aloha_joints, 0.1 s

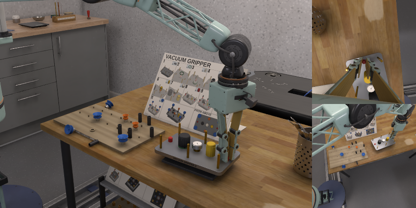R joints -21 80 37 0 62 38, 1046 384 77, 0 0 -100, -31 -95 0, 15. Torso joints 252. Base. Camera 1532 -523 650, -61 70 -37, 75 66 0
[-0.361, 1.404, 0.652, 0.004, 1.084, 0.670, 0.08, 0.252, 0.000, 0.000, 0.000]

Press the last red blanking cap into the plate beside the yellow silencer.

[-0.361, 1.402, 0.651, 0.004, 1.088, 0.670, 0.04, 0.252, 0.000, 0.000, 0.000]
